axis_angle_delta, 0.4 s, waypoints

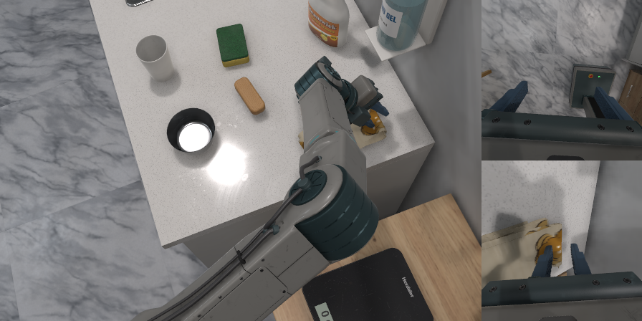R 441 -851 941, -13 -59 -80, 11 -81 58, 29. L 450 378 1107, 0 0 -100, 0 -100 0, 110. Camera 22 -526 1947, 40 -2 -92, -33 -94 -12

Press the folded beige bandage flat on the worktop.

right position: -0.1 0.6 1.0; rotation: 0.99 -0.10 0.09 0.4; gripper: 3.0
left position: 0.0 -0.1 0.0
